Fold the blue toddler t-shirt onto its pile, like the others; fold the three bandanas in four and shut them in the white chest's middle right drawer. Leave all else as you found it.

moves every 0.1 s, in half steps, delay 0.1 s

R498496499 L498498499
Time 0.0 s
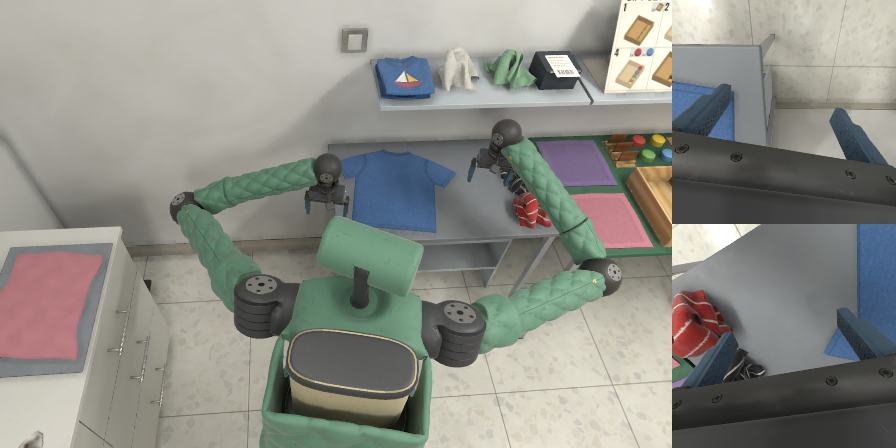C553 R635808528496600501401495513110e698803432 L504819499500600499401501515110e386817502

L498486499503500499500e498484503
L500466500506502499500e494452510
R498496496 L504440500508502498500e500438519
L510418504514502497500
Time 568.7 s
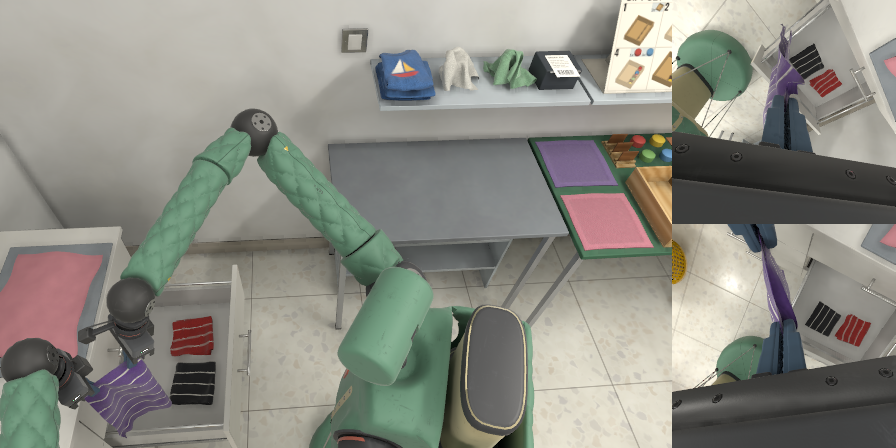C553 R389771353474595482432495574002e455711479 L375770334513599511433501574003e417726217

hold
hold
hold
hold
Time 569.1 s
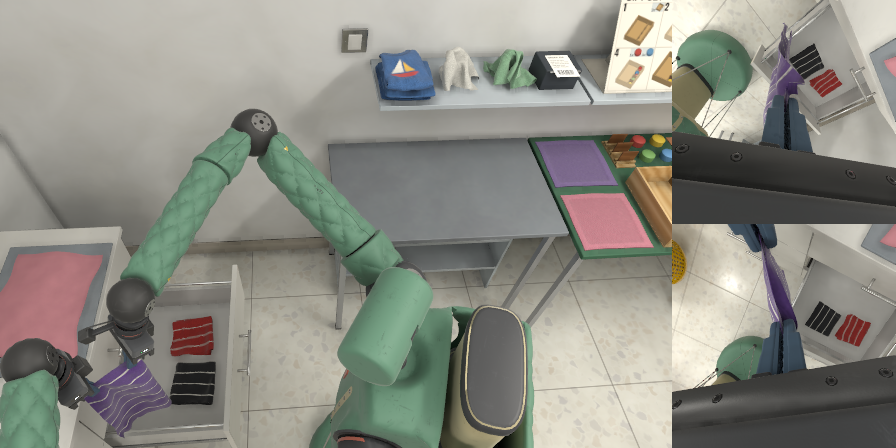C553 R389771353474595482432495574002e455711480 L375770334513599511433501574003e417726217

hold
hold
hold
hold
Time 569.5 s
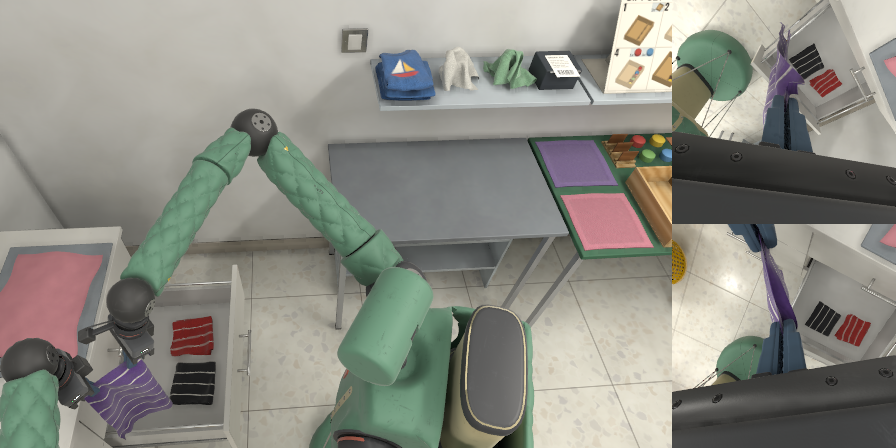C553 R389771353474595483432495574002e456711480 L375770334513599511433501574003e417726217

hold
hold
hold
R500506512500496500500 L502506508500496500500
R496516521500492500500 L501516517500492500500
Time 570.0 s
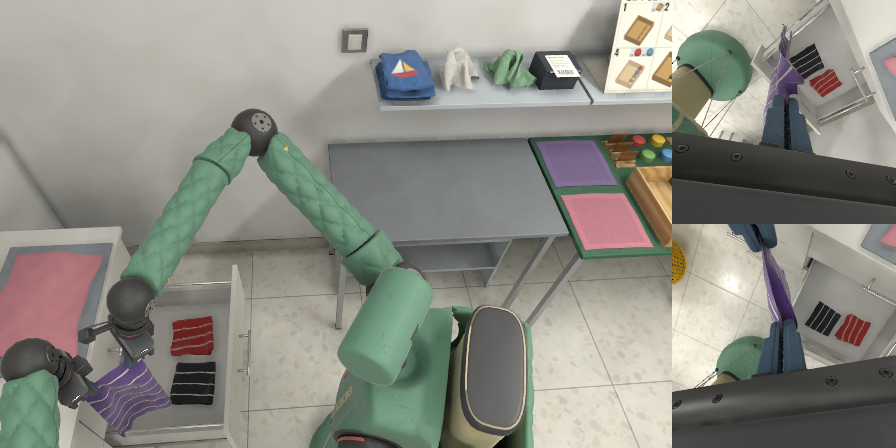C553 R389771353474595482432495574002e456711480 L375770334513599511433501574003e417726217

R491530534499488502500 L500530526501488503500
R488538542501484503500 L499536532501484503500
R487540544502482501500 L498538534502484501500e480506525
R487542544502482501500 L498540534502482501500
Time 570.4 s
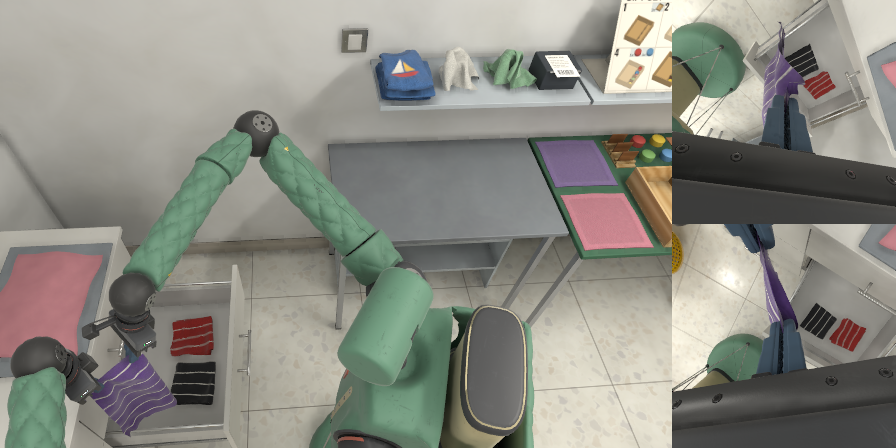C553 R387777359474595480426494567002e456717485 L375776339511599512427500568003e415727219

R486542541501482503500 L499542532501482503500
R488542539501482503500 L498542534501482503500
R488540539501482503500e500542526 L498542534501482503500e478508531
R488542542502484501500 L498542534501484503500e478508531
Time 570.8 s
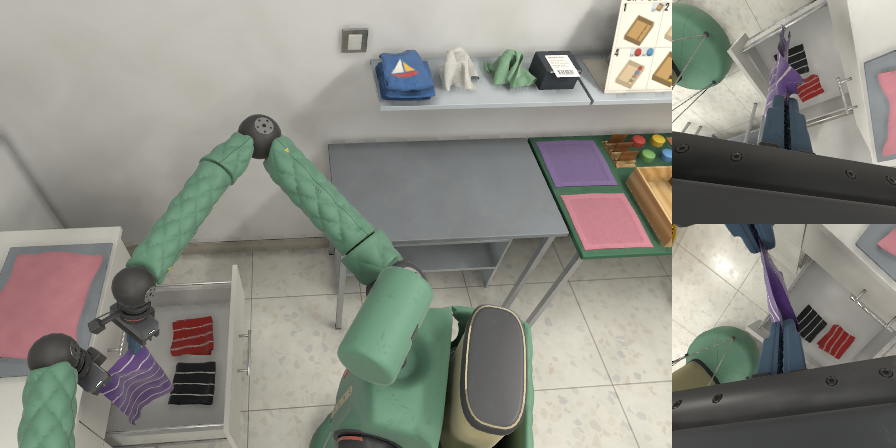C553 R384787368476595478418493557002e456727493 L375786346508599514418498557003e411728224

R489540540502484501500 L499542532502484501500e477512530
R488544539501482503500 L498544534502482501500e475512534
R486544538501482503500 L498544534501482503500e476510535
R488546539502482501500 L500544535502482504500e476512535
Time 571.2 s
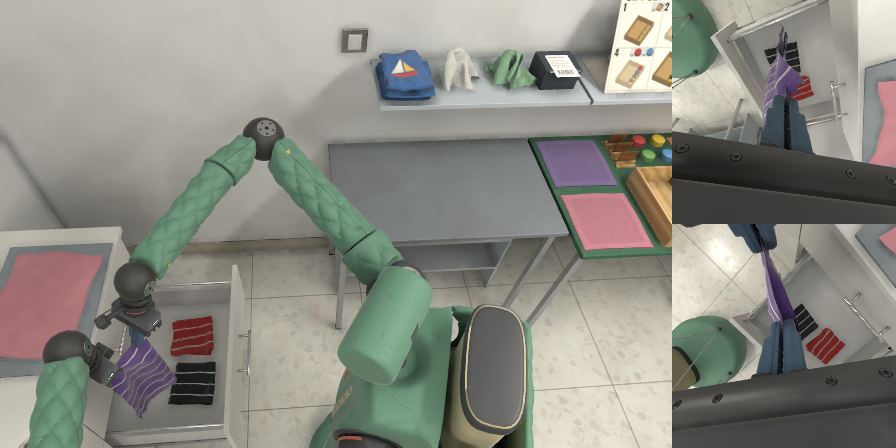C553 R381797376478594476411491545002e458734498 L374796353505599515411497546003e408728229

R487544537501484503500 L499542532502484504500e477512537
R487542537501484503500 L499542532501484503500
R488544539501484503500 L498546534501484503500
R486544538501484503500 L497546536501484503500
